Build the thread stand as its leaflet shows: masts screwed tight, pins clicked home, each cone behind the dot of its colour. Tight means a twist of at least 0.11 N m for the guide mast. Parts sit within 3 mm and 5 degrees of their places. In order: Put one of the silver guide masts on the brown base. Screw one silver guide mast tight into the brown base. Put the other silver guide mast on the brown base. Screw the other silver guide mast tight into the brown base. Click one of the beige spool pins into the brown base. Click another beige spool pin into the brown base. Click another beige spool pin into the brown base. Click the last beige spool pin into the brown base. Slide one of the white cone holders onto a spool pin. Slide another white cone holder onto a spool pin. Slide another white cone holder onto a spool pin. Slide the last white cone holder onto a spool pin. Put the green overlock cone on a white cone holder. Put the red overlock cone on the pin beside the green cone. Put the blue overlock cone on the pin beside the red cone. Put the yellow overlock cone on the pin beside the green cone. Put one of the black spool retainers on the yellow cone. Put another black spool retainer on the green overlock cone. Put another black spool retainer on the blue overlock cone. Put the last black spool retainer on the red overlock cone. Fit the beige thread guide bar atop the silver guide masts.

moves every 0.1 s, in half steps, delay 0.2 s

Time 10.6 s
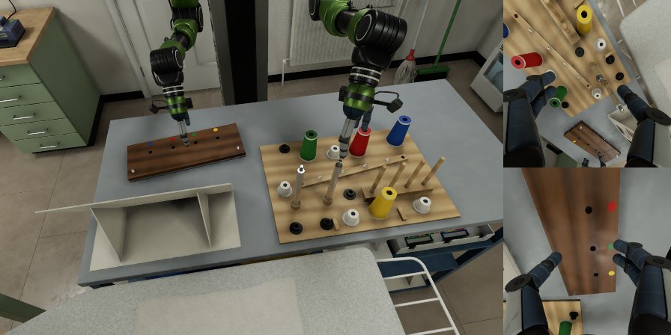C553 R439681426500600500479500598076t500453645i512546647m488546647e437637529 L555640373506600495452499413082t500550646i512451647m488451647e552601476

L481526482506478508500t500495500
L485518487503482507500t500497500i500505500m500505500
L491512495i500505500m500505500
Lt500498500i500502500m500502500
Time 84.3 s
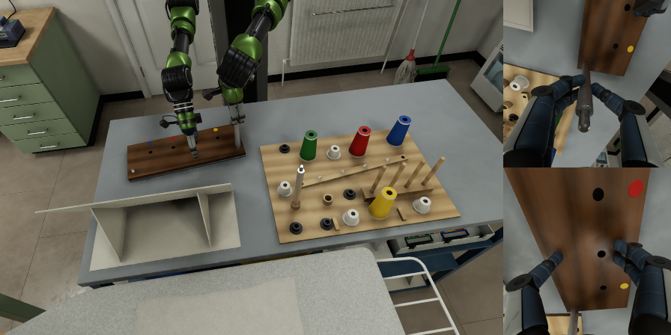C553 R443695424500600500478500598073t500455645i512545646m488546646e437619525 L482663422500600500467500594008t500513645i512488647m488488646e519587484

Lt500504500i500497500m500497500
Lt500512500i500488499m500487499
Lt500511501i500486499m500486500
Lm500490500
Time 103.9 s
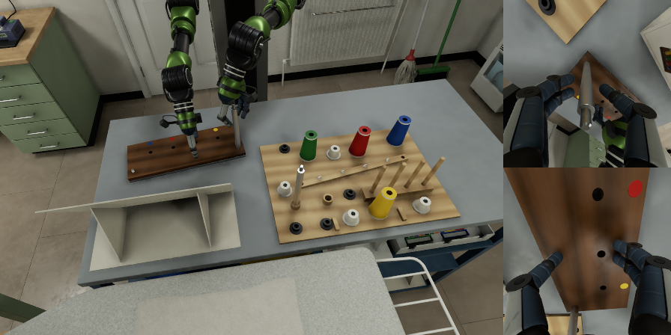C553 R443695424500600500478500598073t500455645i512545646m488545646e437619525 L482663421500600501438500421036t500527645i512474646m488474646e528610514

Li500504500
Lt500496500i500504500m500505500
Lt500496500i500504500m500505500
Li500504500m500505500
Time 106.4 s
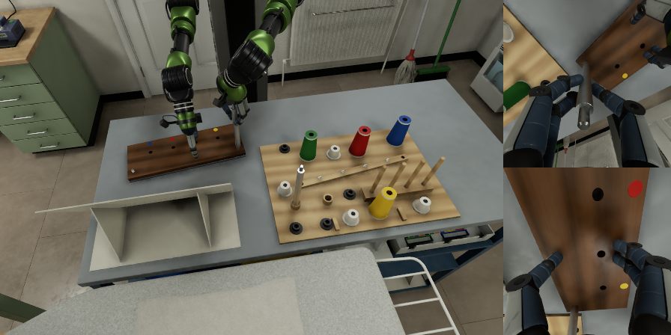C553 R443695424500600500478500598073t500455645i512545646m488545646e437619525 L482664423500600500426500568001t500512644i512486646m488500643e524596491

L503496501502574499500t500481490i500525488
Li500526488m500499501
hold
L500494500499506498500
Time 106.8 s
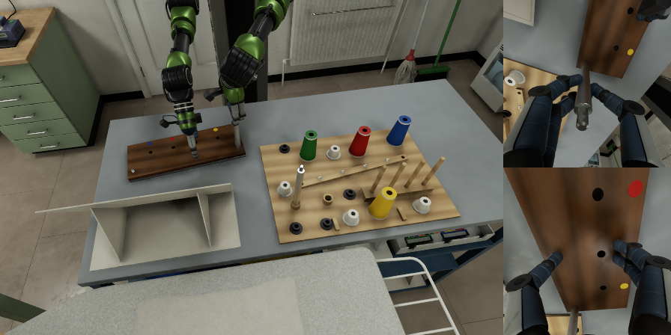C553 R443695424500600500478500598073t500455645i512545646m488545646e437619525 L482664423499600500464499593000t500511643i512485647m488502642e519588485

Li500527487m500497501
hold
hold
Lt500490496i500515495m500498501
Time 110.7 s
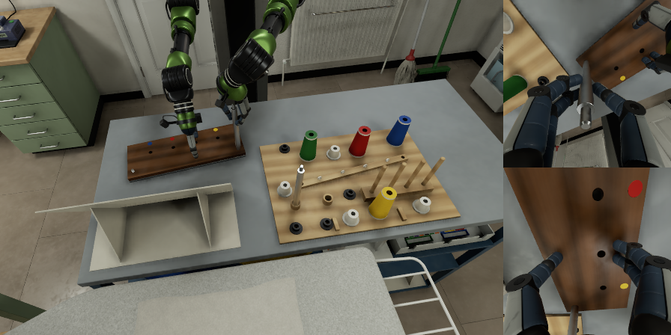C553 R443695424500600500478500598073t500455645i512545646m488545646e437619525 L482663422500600501417500556009t500515646i512485647m488492647e525597493

L499498503500546500500
L501496502500546500500t500481491i500518493m500512494
L501496502500546500500t500479490i500520492m500514493
L501496502500546500500t500477488i500522490m500515492
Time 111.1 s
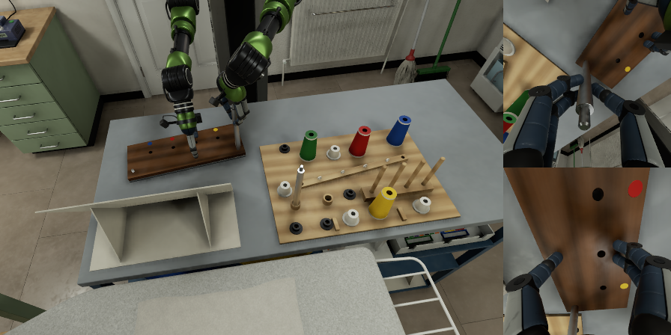C553 R443695424500600500478500598073t500455645i512545646m488546646e437619525 L482663423500600501432500573005t500512644i512486646m488494646e523593489

L501496502500546500500t500476487i500524489m500515492
L503496501500546500500t500477487i500525488
L503496501500538500500
L501496502500524500500
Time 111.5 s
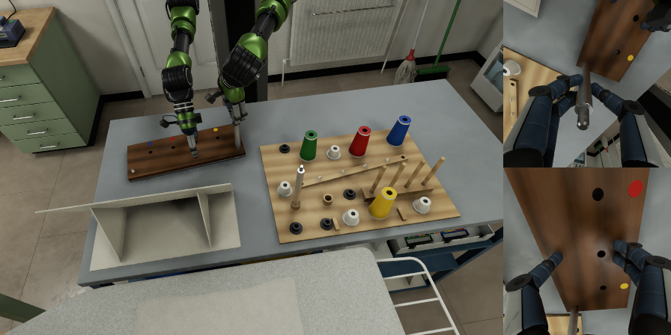C553 R443695424500600500478500598073t500455645i512545646m488546646e437619525 L482663423500600500453500588003t500511644i512486647m488496645e520589486

L500494500m500511494
hold
hold
Lt500483491i500520491m500507496
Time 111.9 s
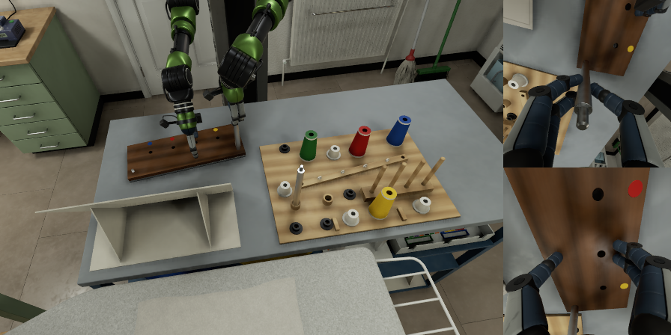C553 R443695424500600500478500598073t500455645i512545646m488545646e437619525 L482663423500600500466500594002t500511644i512486647m488498644e519587484

Lt500494498i500507498m500502499
Lt500501500i500499500m500499500
L500496500t500502500i500498500m500498500
Lt500503500i500497500m500496500
Lt500504500i500497500m500495500
Lt500513500i500489499m500478501
Lt500520501i500482499m500466501
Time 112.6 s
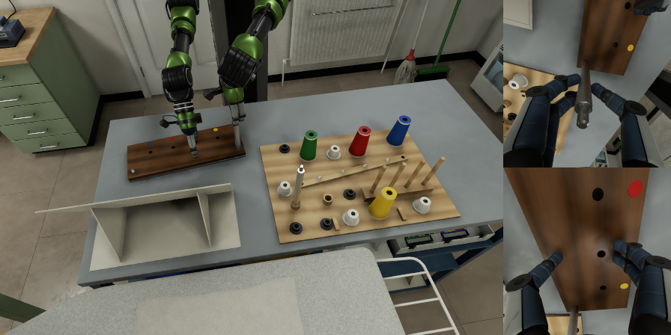C553 R443695424500600500478500598073t500455645i512545646m488545646e437619525 L482663423500600500466500594010t500516644i512481647m488495644e519587484

Lt500516501i500487499m500465500
Li500493500m500483501
Li500499500m500498501
Lm500505501
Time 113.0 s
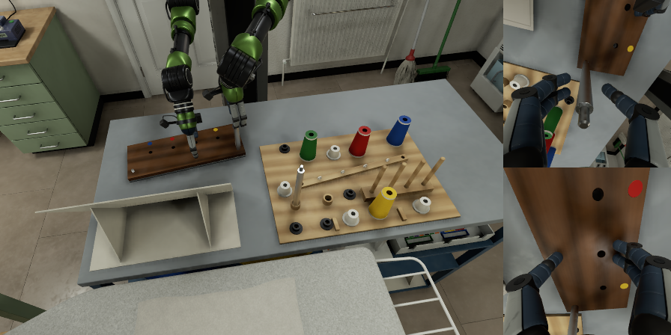C553 R443695424500600500478500598073t500455645i512545646m488546646e437619525 L482663422500600500466500594051t500533645i512467646m488462645e519587484

L501498502t500501500
L501494502500496500500
L501486502500490500500m500501500
L501480502500484500500
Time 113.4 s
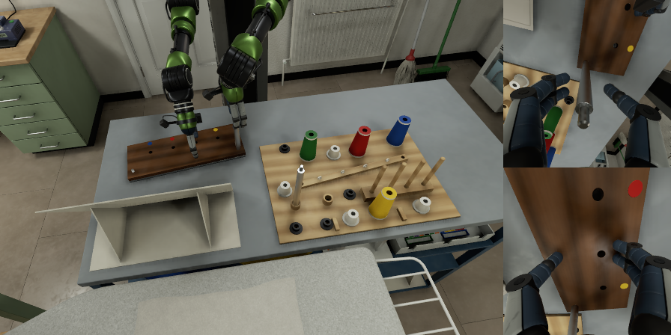C553 R443695424500600500478500598073t500455645i512545646m488546646e437619525 L482663422500600500465500594050t500534645i512467647m488467646e519587484

L501476502500478500500t500501500i500499500
L500472500500474500500
L500468500500470500500m500499500
L500460500500466500500
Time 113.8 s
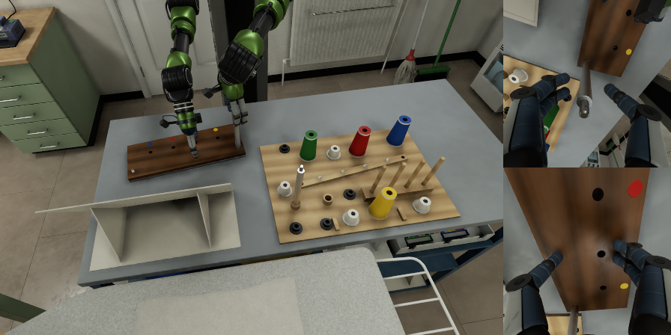C553 R443695424500600500478500598073t500455645i512545646m488545646e437619525 L482659422500600500456500590051t500534645i512466647m488467646e520590486

L501458502500462500500t500501500
L502454504500460500500
R500508504 L501454502500460500500t500501500i500499500m500499500
R500496504 L501454502501460502500
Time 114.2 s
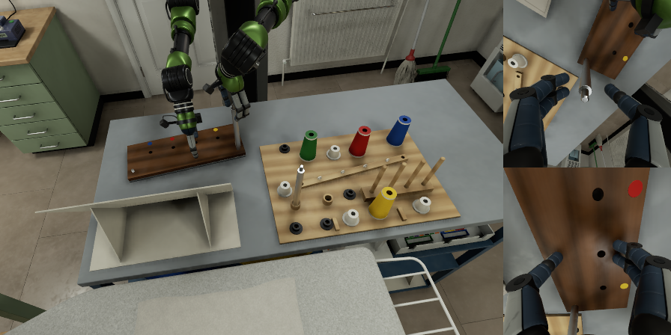C553 R443695424500600500478500598073t500455645i512545646m488545646e437619525 L482653422501600500438500578052t500535645i512466647m488466646e522594489

R497482503498498501500 L501456502500460500500t500501500
R495462502 L501456502500458500500i500499500
R494442501498496501500t500499500i500501500m500501500 L502456504500460500500
R494428501500496500500 L510458508498462501500
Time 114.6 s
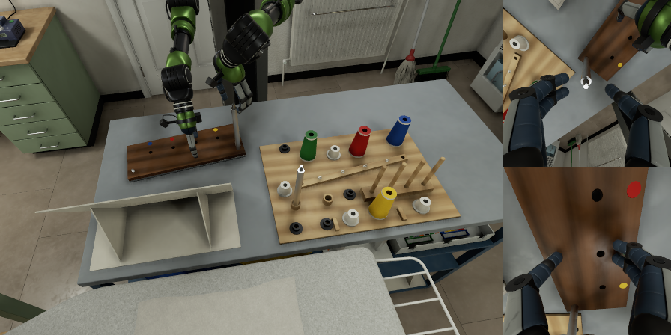C553 R443692424500600500477500597073t500454645i512545646m488545647e437619526 L481644422500600500420500559053t500536645i512465646m488465646e524597493

R496416502500494500500i500500501m500501500 L524462513495464502500m500499500
R501404502500494500500m500499500 L549474521487472506500
R507394501500492500500t500501500i500498500m500499500 L577486529482478508500
R514388502500490500500i500499500 L598496537476484509500
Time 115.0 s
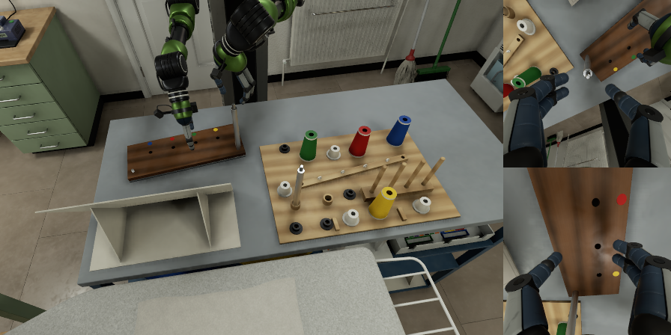C553 R442678424500600499474501597074t500454645i512545647m488545647e437619528 L486639424499600496410501543054t500536645i512465646m488465646e527601497

R523384503500488500500 L605500542474488510500
R526384504500488500500t500501500m500499500 L608502543471488509500
R527384505502488499500i500499500 L607502541471490509500
R528386505502488499500t500505500i500497500m500497500 L606504540471488509500
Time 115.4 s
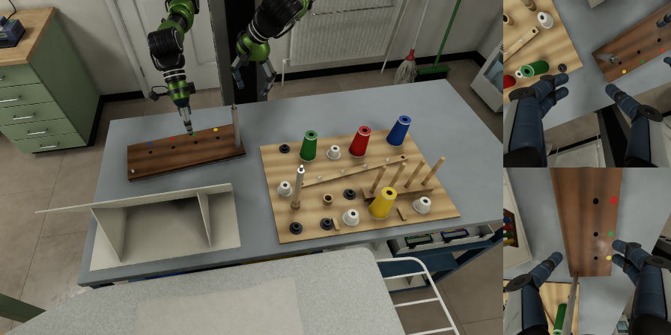C553 R445662424500600499469501595073t500454645i512544647m488545647e437619527 L501639429494598483407501536054t500536645i512465646m488465646e537611513

R533392500502488499500t500502500i500498500m500498500 L605504538471490509500
R547412492500488500500t500504500i500497500m500497500 L608504539472488511500
R563434480501486502500t500501500i500499500m500499500 L608502539471490509500
R580458468501486502500t500500501m500499500 L604502540473488508500
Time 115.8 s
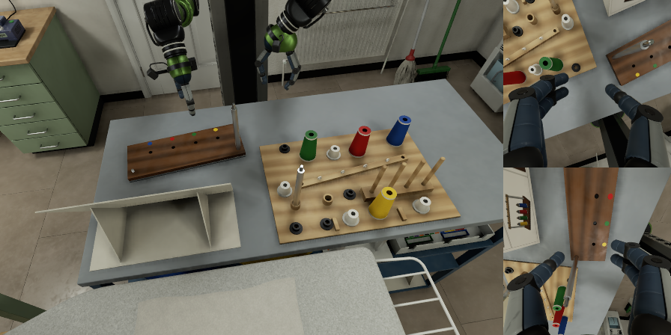C553 R451643423500600499462501592067t500458645i512542647m488542647e437619521 L520639436490593464404501529054t500536645i512465646m488465646e544617529

R595474459500484500500t500501500 L595502540475490507500
R605486454502484499500t500501500i500499500m500499500 L584502534477490508500
R608490453499484498500t500500499 L571502531481492506500
R608492453499484498500t500503500i500497500m500497500 L557500524485494505500
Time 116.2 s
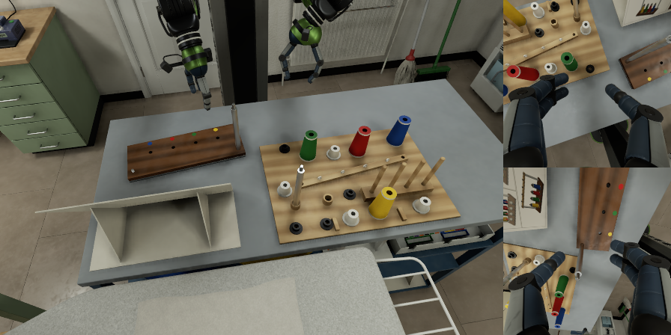C553 R465638418499600500454500589066t500459646i512542647m488542647e440618511 L535639441488587452403500524054t500536645i512465646m488465646e546619544

R607492451499484498500t500501500 L546502519488496503500
R602490449500482500500t500504500 L527500512492496502500
R597486443500482500500t500501500i500499500m500499500 L514500507496498500500
R589478435499482498500i500499500m500499500
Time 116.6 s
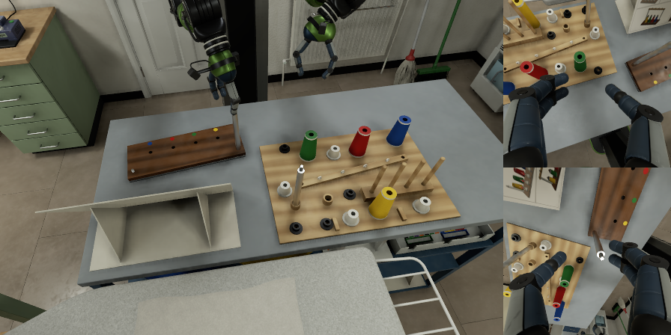C553 R483637409499600500446500584062t500461645i512539647m488539647e447615499 L543639444487583445402499522054t500536645i512465646m488465646e545619550

R582470425499480498500
R578464420499480498500i500499500m500499500 L499500503
R576462417499480498500t500501500
R575462418499480498500t500501500i500499500m500499500
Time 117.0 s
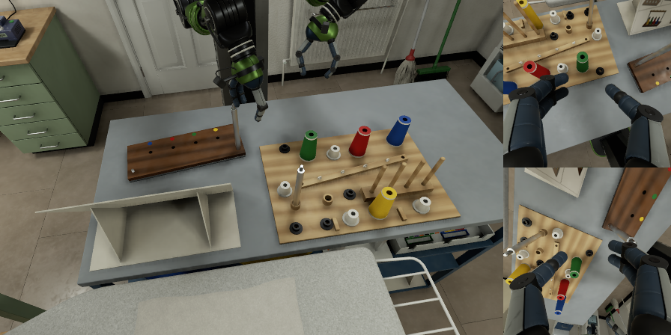C553 R497633397499600500437499578060t500461645i512539647m488539647e455608485 L544639444488582444402500521054t500536645i512465646m488465646e545619551

R575462418499480498500
R575464419497480499500i500499500m500498500
R574466420497480499500m500499500
R567468425497482499500i500498500m500499500
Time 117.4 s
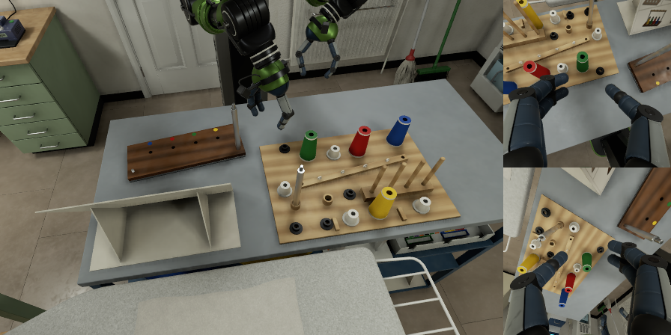C553 R510628383500600501429499570059t500462645i512538647m488538647e463596471 L544639444488582444402500521054t500536645i512465646m488465646e545619551

R560470433499484498500m500499500
R551472444499486498500i500499500
R544474451499488498500t500501500
R535476462497490499500m500499500
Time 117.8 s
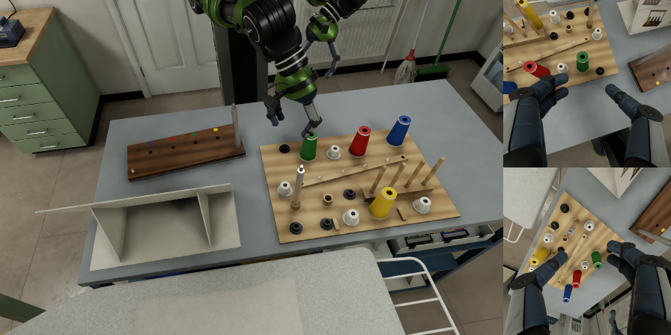C553 R521623371500600500422499563057t500462645i512537647m488537647e470582459 L544640444488582444402500521054t500536645i512465646m488465646e545619551

R528480470497490499500
R516486482
R507492492
hold
